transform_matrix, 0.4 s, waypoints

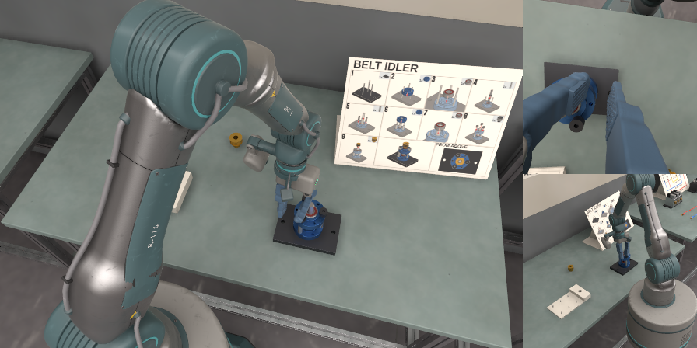R 411 -177 123, -22 2 -98, 16 99 -2, 28. Base. Camera -23 -268 938, 53 18 -83, 27 -96 -3
matrix: -0.962 0.165 -0.216 0.411 0.164 0.986 0.021 -0.177 0.216 -0.015 -0.976 0.123; gripper: 0.028
base: 0.000 0.000 0.000

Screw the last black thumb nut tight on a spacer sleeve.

matrix: -0.964 0.162 -0.213 0.398 0.159 0.987 0.035 -0.188 0.215 0.000 -0.977 0.119; gripper: 0.029
